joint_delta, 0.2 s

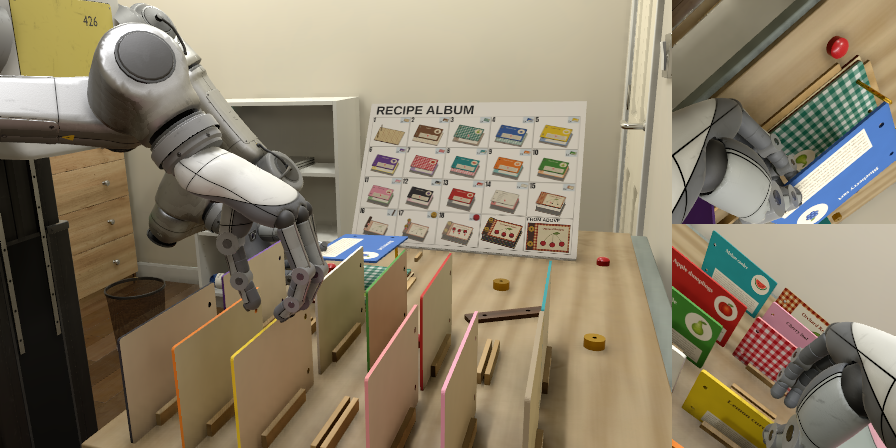R joints 44 72 -53 116 47 -61 56, 651 -340 989, 0 1 -100, 100 9 0, 24, tips 15 30 134, 25 71 135, 7 71 135, -11 71 132. L joints 37 17 -81 110 -18 -99 -95, 558 -13 925, 100 -1 5, -5 -7 100, 0, tips 17 -42 134, 26 -57 136, 6 -55 134, -12 -53 131. Torso joints 773. Base. Camera 912 -821 1198, -36 90 -25, 93 36 -4

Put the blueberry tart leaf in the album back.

R481483493487465512505501t500500500i500499500r500501500 L492519513521515495495501t499484494i497512495m501502498r500502499 B500500500
